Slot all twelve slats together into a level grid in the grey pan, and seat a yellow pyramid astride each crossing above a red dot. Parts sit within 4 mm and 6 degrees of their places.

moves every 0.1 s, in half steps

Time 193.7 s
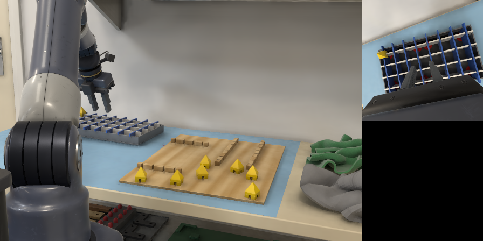C514 R442575584516590540593500463036e438489484

R555496439498498500500
R555496439498498500500
R555498441500498500500
R555500439500498500500
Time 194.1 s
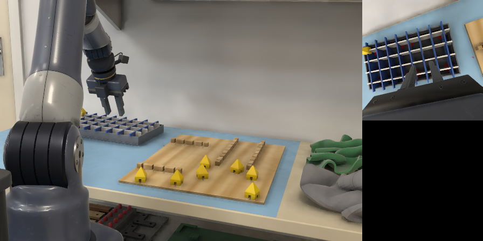C514 R454575571515591540594500465036e443482474

R557500439500496500500
R559502438
R559502438
R557500441500498500500
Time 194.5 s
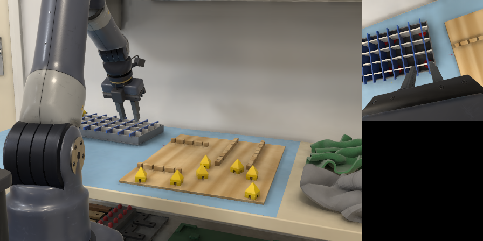C514 R467575558514590540594501466036e448477465

R557500441
R555500441498498498500
R555498441
R555498441500498500500
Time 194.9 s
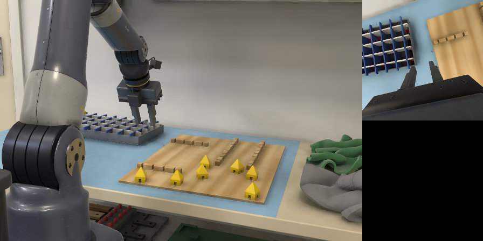C514 R479575545514591540595500468036e451474456

R555500441500498500500
R557504439500498500500
R556502437500498500500
R557500439500498500500
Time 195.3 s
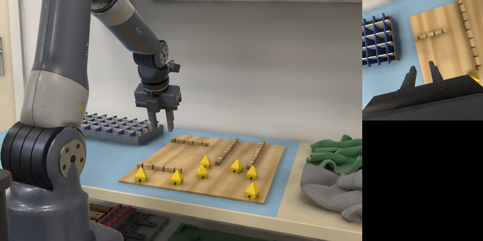C514 R492576532512590541595501470036e453472449

R555500441498498500500
R553502443498498498500
R553502443500498498500
R553502443500498500500
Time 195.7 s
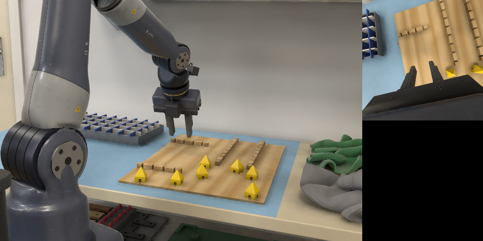C514 R504576519512590541596500472036e455471443

R555502441
R553500443500498500500
R548500449
R540504458498498498500
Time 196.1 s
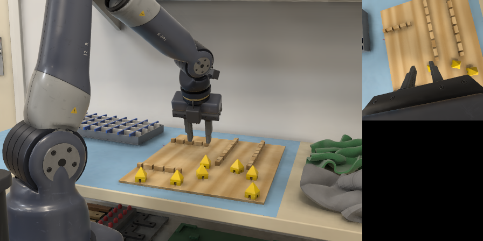C514 R515577508511590541596501473036e458471440

R528516471
R517524484
R507526493500500500500
R504520498
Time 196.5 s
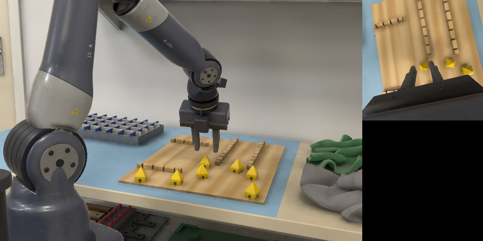C514 R518582505511591541597500474036e462472442

hold
R500502498
hold
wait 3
R498500502
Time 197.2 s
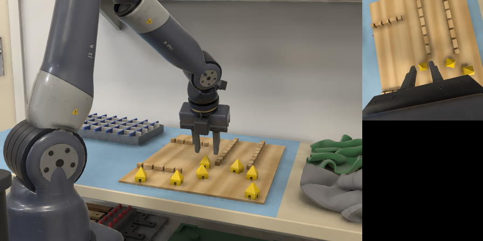C514 R518582504511591541597500474036e463472442

hold
hold
hold
R498508500
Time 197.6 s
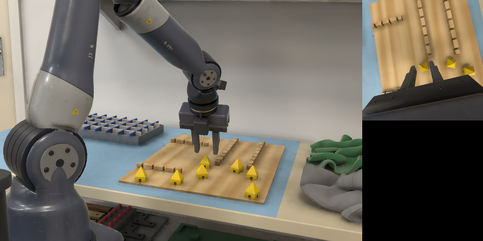C514 R518583505511591541597500474036e463472442

R498516500500502500500
R498520498
R496522498
R498522500
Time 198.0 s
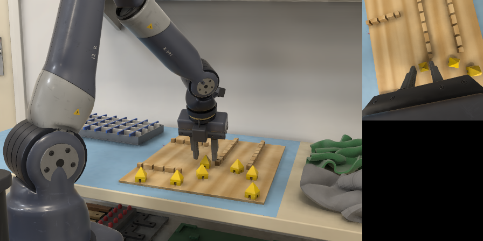C514 R518587505511591541596500473036e465473444

R500520500
R500516498
R500512498
R500506498
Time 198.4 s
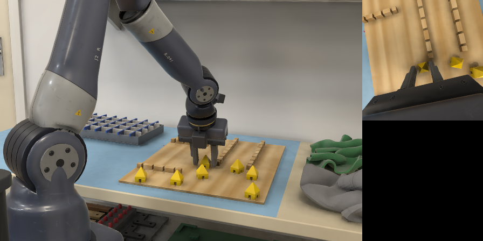C514 R518591505511591541596500473036e467474446

hold
hold
R500498498500502500479
hold
R500500500
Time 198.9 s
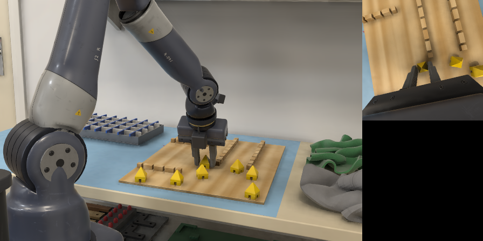C514 R518591504512591540596500472024e467474446

hold
hold
hold
R500490500
R500480500
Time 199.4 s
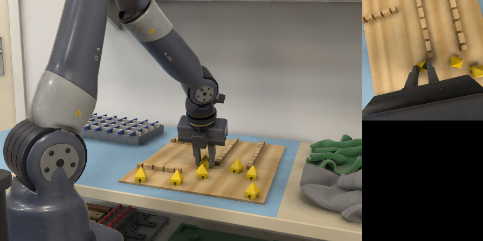C514 R518590505512591540596500472023e466474445

R500470500
R498462500
R498458500
R495462507
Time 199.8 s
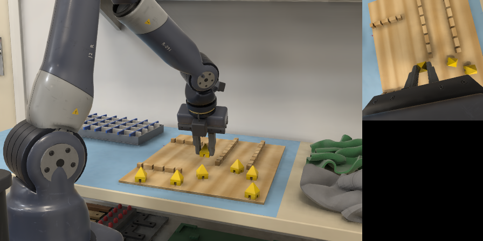C514 R517582505512591540596500472023e462472442

R482474524
R471488539
R463494554500502500500
R457496562
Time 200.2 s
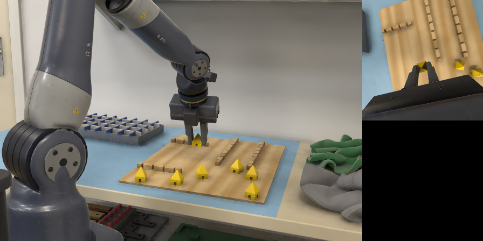C514 R512579513512591540596500471023e459472443

R454500566502502500500
R452500565502504500500
R452500563
R452498563500502502500
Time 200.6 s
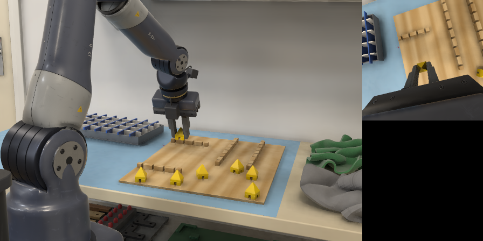C514 R501579527513591540595499469023e457473449

R452498563
R451500561502502500500
R452498563502502500500
R452498563500502500500
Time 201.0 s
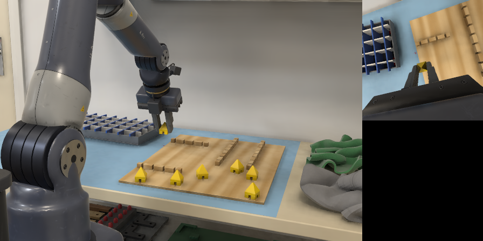C514 R490578541514591540595500468023e455474456

R452498563500504500500
R452500563
R452500563502502502500
R452500565
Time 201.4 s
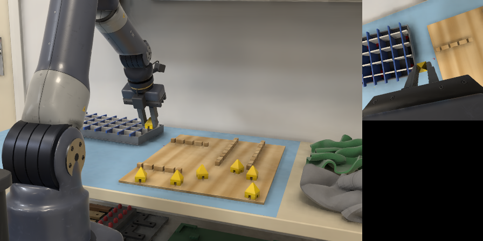C514 R479579555515591539594500465023e453478465

R452498565500502500500
R454498563500504500500
R454498563
R456500562502502500500
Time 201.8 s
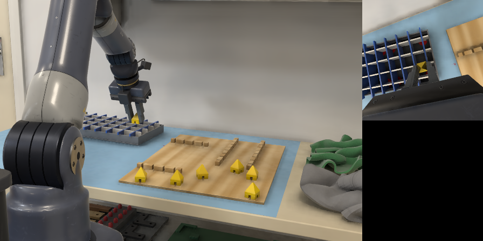C514 R468579570515591539593500463023e449483474

R454498563
R452496565500502500500
R452496565500502500500
R452500565502502500500
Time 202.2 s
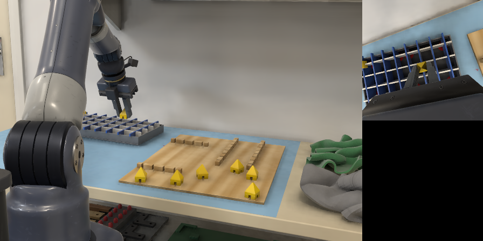C514 R458578584516591538592500462023e445490485

R452498565502502500500
R456498562500502500500
R461498554500502502500
R468500543502502502500
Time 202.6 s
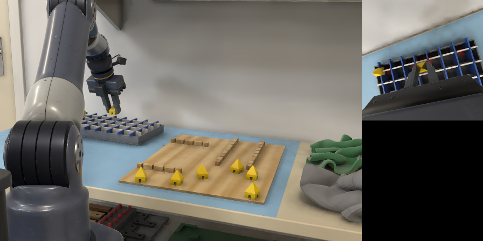C514 R448579598517591538592500460023e440500495

R478504528502502500500
R490510517
R497512506
R500512500
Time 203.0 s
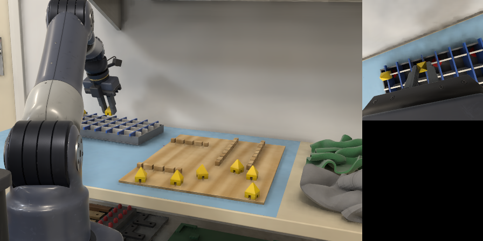C514 R444581603517591538591500459023e438505499

R502506498
hold
hold
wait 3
R502496496
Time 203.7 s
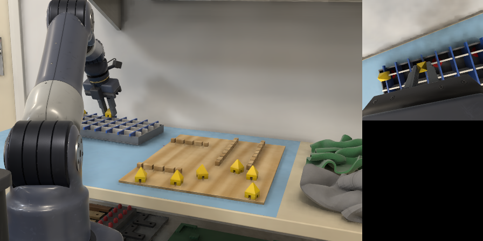C514 R444582603517591538591500459023e438505499

hold
R502496496
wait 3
R502498498
R504498498
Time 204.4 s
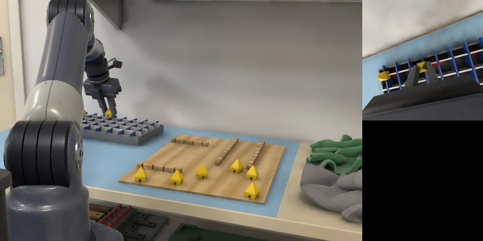C514 R445582602517591538591500459023e439505499

hold
R502500498
R502502498
R502502496
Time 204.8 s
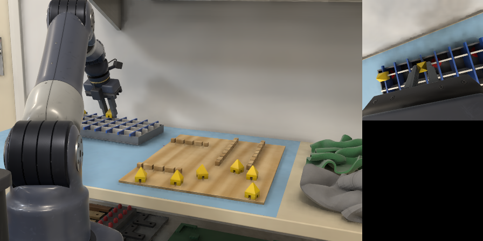C514 R445583602517591538591500459023e439505499

R502502496
R502502498
R502504498
R502506498
